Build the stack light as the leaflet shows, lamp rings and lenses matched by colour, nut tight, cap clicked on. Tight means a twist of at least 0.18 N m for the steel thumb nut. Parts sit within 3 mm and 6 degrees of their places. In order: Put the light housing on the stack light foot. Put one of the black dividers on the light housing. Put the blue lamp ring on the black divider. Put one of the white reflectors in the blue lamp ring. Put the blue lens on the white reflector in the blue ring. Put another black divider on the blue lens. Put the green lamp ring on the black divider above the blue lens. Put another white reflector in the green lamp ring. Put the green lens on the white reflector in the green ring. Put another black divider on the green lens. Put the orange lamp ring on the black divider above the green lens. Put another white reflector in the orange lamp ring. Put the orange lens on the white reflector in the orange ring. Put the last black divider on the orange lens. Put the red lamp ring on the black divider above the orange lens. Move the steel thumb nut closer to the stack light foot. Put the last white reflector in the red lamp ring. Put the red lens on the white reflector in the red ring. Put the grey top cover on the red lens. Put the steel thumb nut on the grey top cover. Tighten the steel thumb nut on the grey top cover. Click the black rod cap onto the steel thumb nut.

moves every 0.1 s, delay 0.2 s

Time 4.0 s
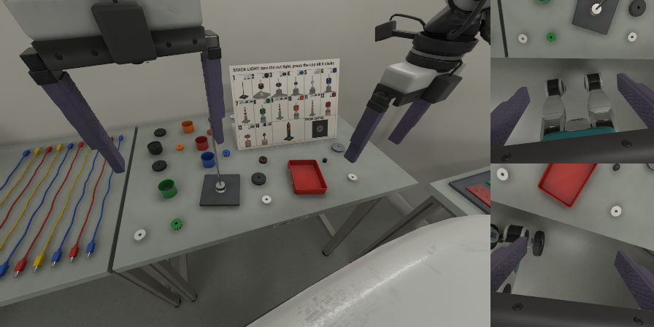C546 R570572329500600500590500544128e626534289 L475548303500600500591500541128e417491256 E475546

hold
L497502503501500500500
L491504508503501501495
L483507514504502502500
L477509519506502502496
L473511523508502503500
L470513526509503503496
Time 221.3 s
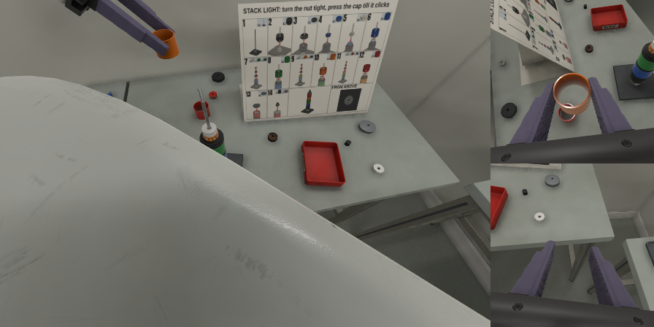C560 R614580275504570571600499495051e610528150 L462555356570571497493502400048e378532298 E535560

L505478473500510499500
L506478474499510500500
L507479474499510500500
L509480474500510500500
L511482473500510500500
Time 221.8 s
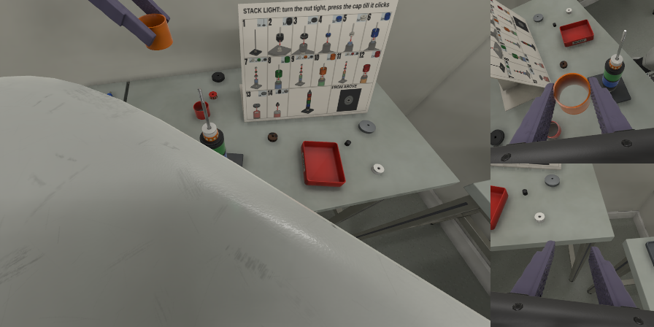C560 R614580275504570571600499495051e610528150 L465543341568571483474501403048e380532301 E535560

L514485473499510500500
L516488473499509499500
L518491474500508499500
L521494475500507500500
L523496476500507500500
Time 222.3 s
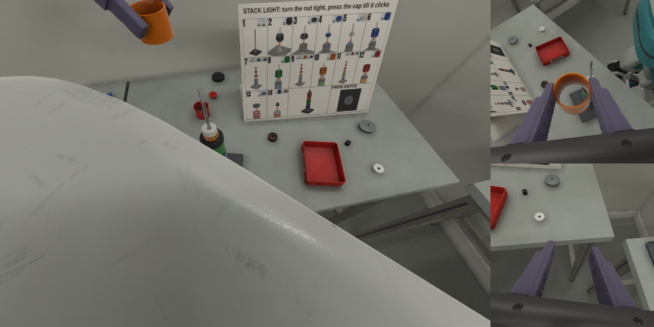C560 R614580275504570571600499495051e610528150 L472534326564571471457501410048e383531307 E535560

L523499477499507500500
L522505479499506499500
L520513482500505499500
L512523488
L504530495
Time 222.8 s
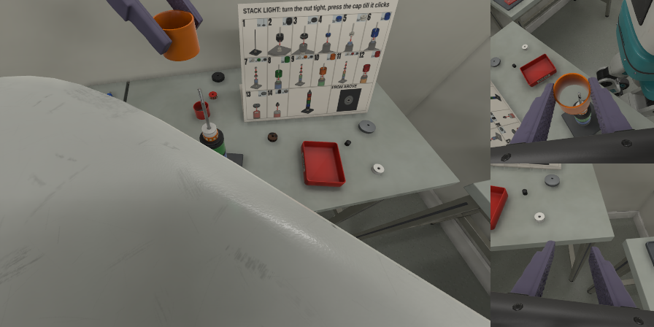C560 R614580275504570571600499495051e610528150 L484535313560571463446501416048e388530314 E535560

L500533499
L499533500
L499533500
Re501500500 L500532500e494504489
L500531500
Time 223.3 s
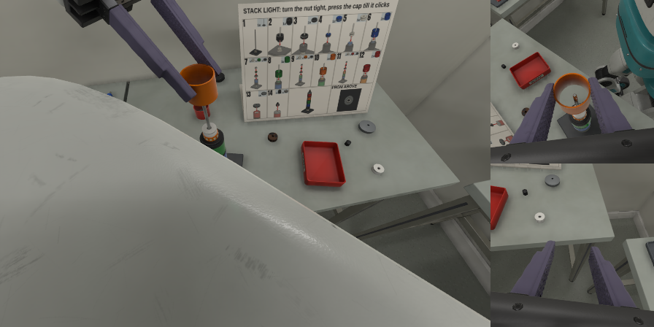C560 R614580275504570571600499495051e610528150 L487552311560571462445501416048e382531306 E535560

L500529500
L499525500
L499520500
L500514500
L500510500
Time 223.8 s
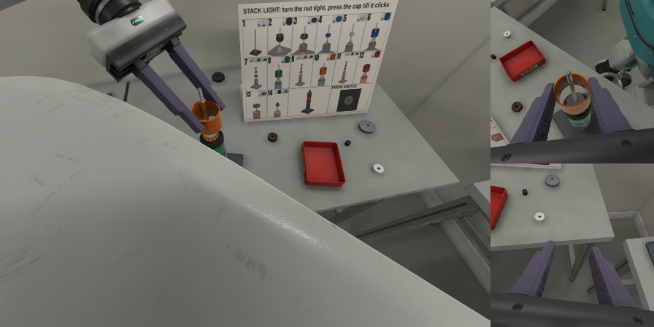C560 R614580275504570571600499495051e610528150 L487567311560571462445501416048e380532302 E535560

L499506500
hold
hold
hold
L500501500
